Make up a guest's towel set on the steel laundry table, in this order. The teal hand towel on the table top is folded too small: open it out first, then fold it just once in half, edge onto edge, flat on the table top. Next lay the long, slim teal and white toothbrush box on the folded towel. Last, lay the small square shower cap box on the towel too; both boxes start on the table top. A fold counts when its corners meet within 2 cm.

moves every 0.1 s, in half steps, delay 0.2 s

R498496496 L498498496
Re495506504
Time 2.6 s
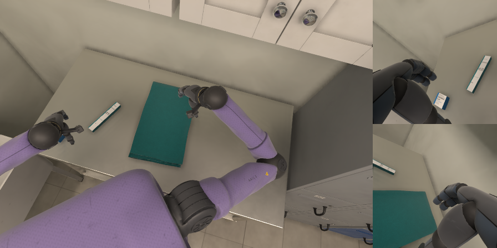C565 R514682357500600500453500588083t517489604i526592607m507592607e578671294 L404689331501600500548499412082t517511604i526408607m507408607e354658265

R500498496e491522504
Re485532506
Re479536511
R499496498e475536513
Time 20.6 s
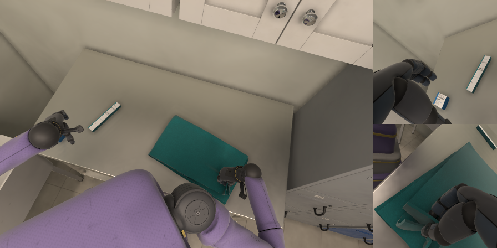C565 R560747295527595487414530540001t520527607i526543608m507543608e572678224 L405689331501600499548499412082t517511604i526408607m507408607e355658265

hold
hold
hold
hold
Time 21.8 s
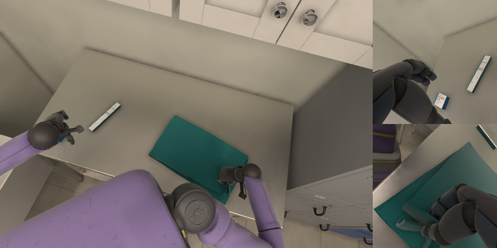C565 R560747295528595487414531540001t520527607i526543608m507543608e572678224 L404689331501600499548499412082t517511604i526408607m507408607e355658265

hold
hold
hold
hold
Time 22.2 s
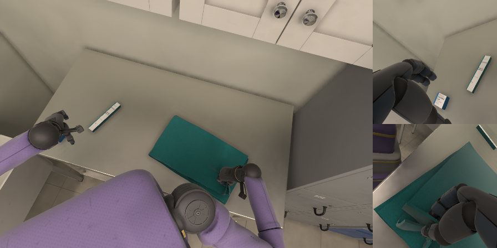C565 R560747295528595487414531540001t520527607i526543608m507543608e572678224 L404689331501600499548499412082t517511604i526408607m507408607e355658265

hold
hold
hold
hold
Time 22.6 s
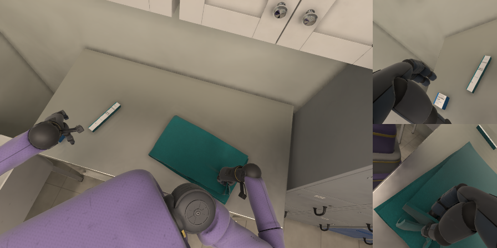C565 R560747295528595487414531540001t520527607i526543608m507543608e572678224 L405689331501600499548499412082t517511604i526408607m507408607e355658265

hold
hold
hold
hold
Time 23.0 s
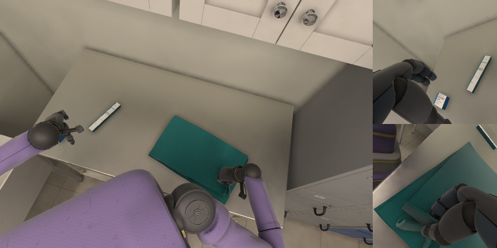C565 R560747295528595487414531540001t520527607i526543608m507543608e572678224 L405689331501600499548499412082t517511604i526408607m507408607e355658265

hold
hold
hold
hold
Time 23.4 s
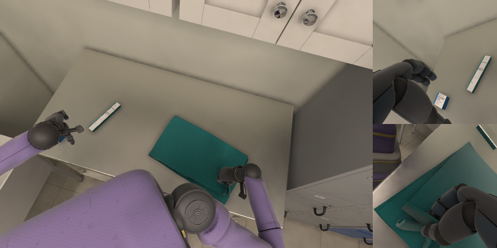C565 R560747295528595487414531540001t520527607i526543608m507543608e572678224 L405689331501600499548499412082t517511604i526408607m507408607e355658265

hold
hold
hold
hold
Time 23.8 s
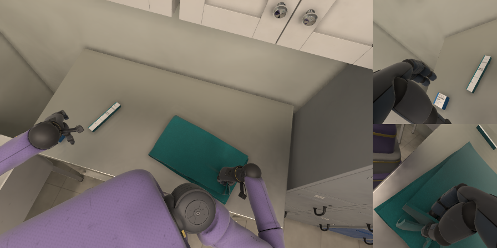C565 R560747295528595487414531540001t520527607i526543608m507543608e572678224 L405689331501600499548499412082t517511604i526408607m507408607e355658265

hold
hold
hold
hold
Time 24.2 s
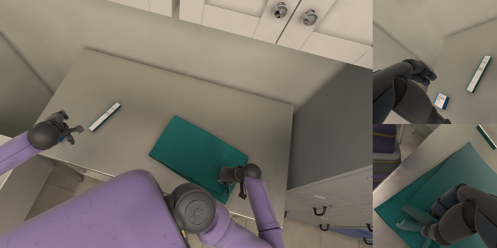C565 R560747295528595487414531540001t520527607i526543608m507543608e572678224 L405689331501600499548499412082t517511604i526408607m507408607e355658265

hold
hold
hold
hold
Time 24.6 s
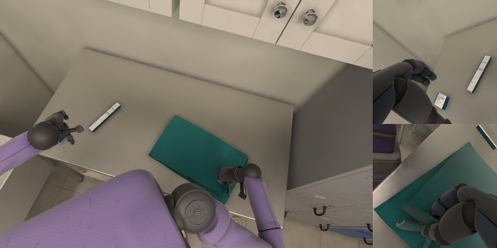C565 R560747295528595487414531540001t520527607i526543608m507543608e572678224 L405689331501600499548499412082t517511604i526408607m507408607e355658265

hold
hold
hold
hold
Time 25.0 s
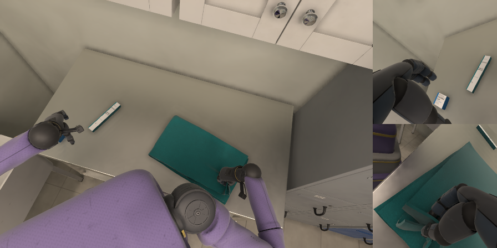C565 R560747295528595487414531540001t520527607i526543608m507543608e572678224 L405689331501600499548499412082t517511604i526408607m507408607e355658265

hold
hold
hold
hold
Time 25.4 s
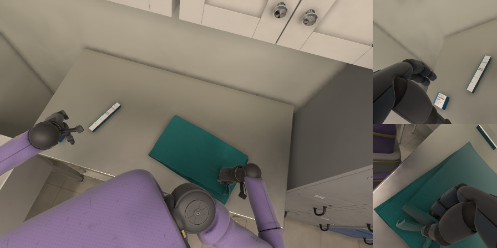C565 R560747295528595487414531540001t520527607i526543608m507543608e572678224 L405689331501600499548499412082t517511604i526408607m507408607e355658265

hold
hold
R510496493e496504495
R525496487500496500500e492506491
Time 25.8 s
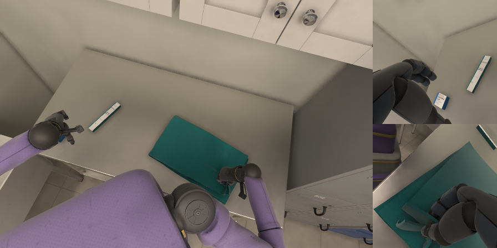C565 R560747295528595487414531540001t520527607i526543608m507543608e572678224 L405689331501600499548499412082t517511604i526408607m507408607e355658265

R544498481500494500500e482516484
R560498477503492501500e473528483
R572498471501492502500e469536489
R581498470501492502500e471540499
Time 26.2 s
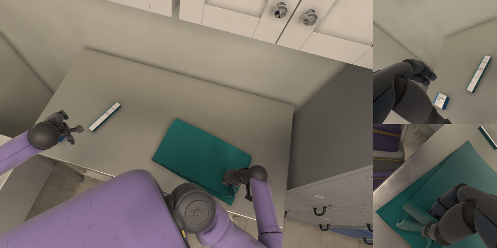C565 R569747292527595489412530537001t520527607i526543608m507543608e568682221 L404689331501600499548499412082t517511604i526408607m507408607e355658265

R584498473500492500500e477544512
R585498474500492500500e488538523
R586498478501494502500e507516527
R585496481501494502500
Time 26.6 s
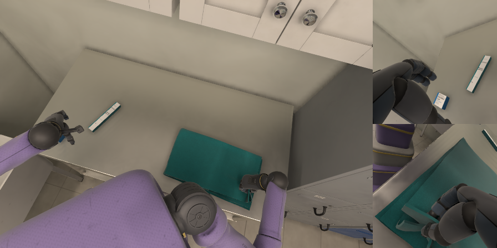C565 R587747286526596491409528532000t520527607i526543608m507543608e563691223 L404689331501600499548499412082t517511604i526408607m507408607e355658265

R579496481501496502500
R570496485500496500500
R550498489
R532496493500498500500
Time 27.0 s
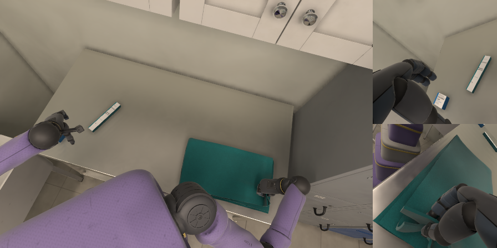C565 R604747283524597492408526529000t520527607i526543608m507543608e569688229 L405689331501600499548499412082t517511604i526408607m507408607e355658265

R515496494
hold
hold
hold
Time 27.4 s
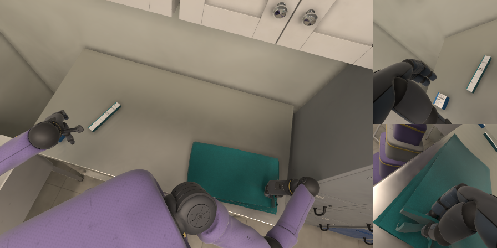C565 R609747282524597492407525528000t520527607i526543608m507543608e571687231 L405689331501600499548499412082t517511604i526408607m507408607e355658265

hold
hold
hold
hold
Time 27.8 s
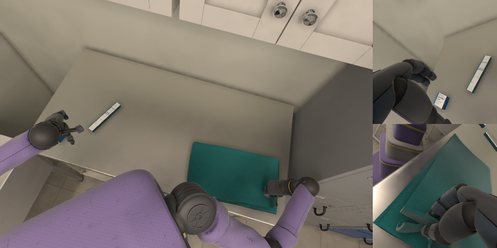C565 R609747282524597492408526528000t520527607i526543608m507543608e571687231 L404689331501600499548499412082t517511604i526408607m507408607e355658265

hold
hold
hold
hold
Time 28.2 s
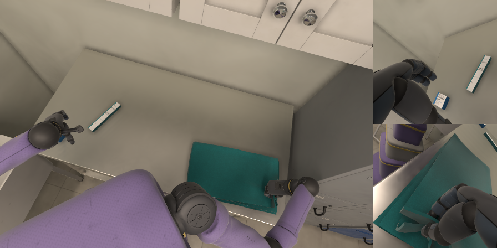C565 R608747282524597492408526528000t520527607i526543608m507543608e571687231 L404689331501600499548499412082t517511604i526408607m507408607e355658265

hold
hold
hold
hold
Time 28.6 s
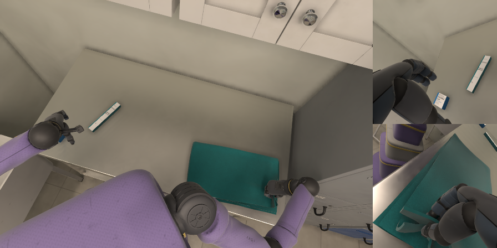C565 R608747282524597492408526528000t520527607i526543608m507543608e571687231 L405689331501600499548499412082t517511604i526408607m507408607e355658265

hold
hold
hold
hold
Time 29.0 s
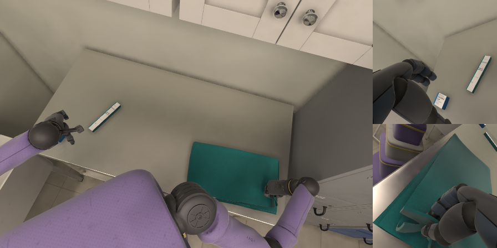C565 R608747282524597492408526528000t520527607i526543608m507543608e571687231 L405689331501600499548499412082t517511604i526408607m507408607e355658265

hold
hold
hold
hold
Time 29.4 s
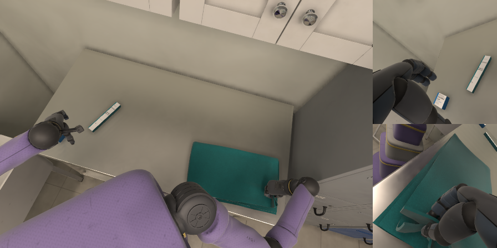C565 R608747282524597492408526528000t520527607i526543608m507543608e571687231 L405689331501600499548499412082t517511604i526408607m507408607e355658265

hold
hold
hold
hold
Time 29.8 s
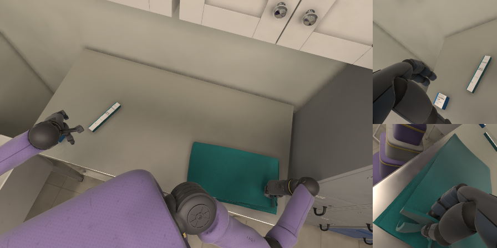C565 R608747282524597492408526528000t520527607i526543608m507543608e571687231 L405689331501600499548499412082t517511604i526408607m507408607e355658265

hold
hold
hold
hold
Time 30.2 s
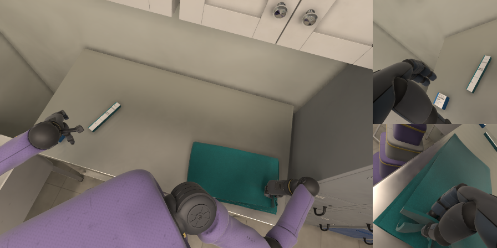C565 R608747282524597492408526528000t520527607i526543608m507543608e571687231 L404689331501600499548499412082t517511604i526408607m507408607e355658265

hold
hold
hold
R491488499501500502500
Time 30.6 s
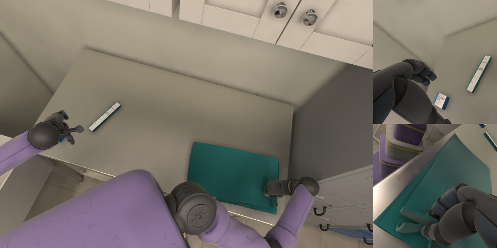C565 R608747282524597492408526528000t520527607i526543608m507543608e571687231 L404689331501600499548499412082t517511604i526408607m507408607e355658265

R482474503500502504500
R466458508499504507500
R452442514498506512500
R442428516497508514500
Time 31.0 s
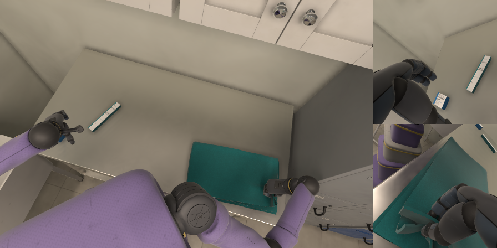C565 R604742283521597491407523529000t520527607i526543608m507543608e570686230 L405689331501600499548499412082t517511604i526408607m507408607e355658265

R436422519496508515500
R433424520496506517500
R430426519499504518500
R424434520500502520500
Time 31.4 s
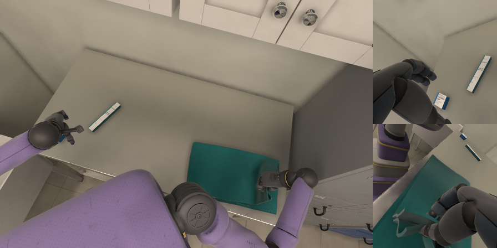C565 R590726288510599488407514534000t520527607i526543608m507543608e570684228 L404689331501600499548499412082t517511604i526408607m507408607e355658265

R417444519501498522500
R409454517501494523500
R405462517502490525500
R403466518503488527500
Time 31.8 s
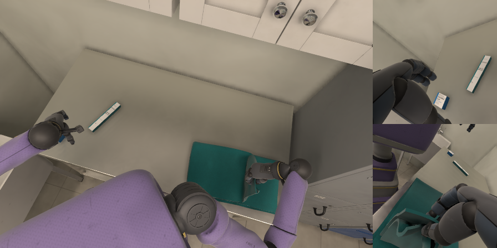C565 R572714293495599488406499533000t520527606i526543608m507543608e570686229 L404689331501600499548499412082t517511604i526408607m507408607e355658265

R403466518504488529500
R403466518503488527500
R401466519503488527500
R401466519505490526500
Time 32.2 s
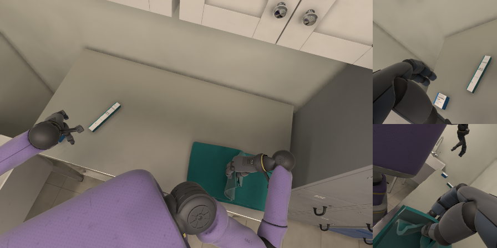C565 R550706297477597489405480524000t520527606i526543608m507543608e569691233 L405689331501600499548499412082t517511604i526408607m507408607e355658265

R403468518505490526500
R403476518503490523500
R401486519503492516500
R402500520502494506500
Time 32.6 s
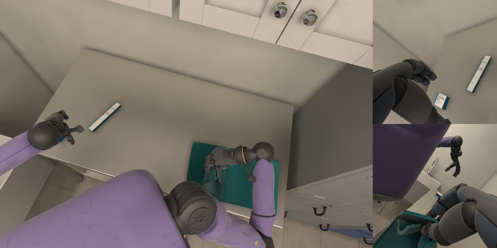C565 R528700302460591489409462516000t520528606i526543608m507543608e567696240 L404689331501600499548499412082t517511604i526408607m507408607e355658265

R402514520503496497500
R403526522502500488500
R401534523502502484500
R402538525502502484500
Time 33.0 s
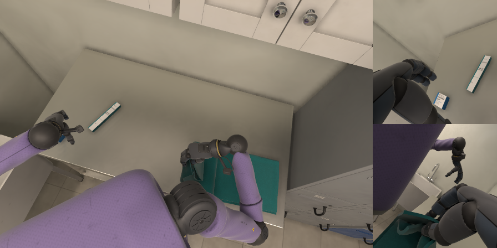C565 R506703308462592488408464512000t520528606i526543608m507543608e566701250 L404689331501600499548499412082t517511604i526408607m507408607e355658265

R402538525501502482500
R402536525501502482500
R404538524503502481500e462522599
R404540524503502481500e442530593
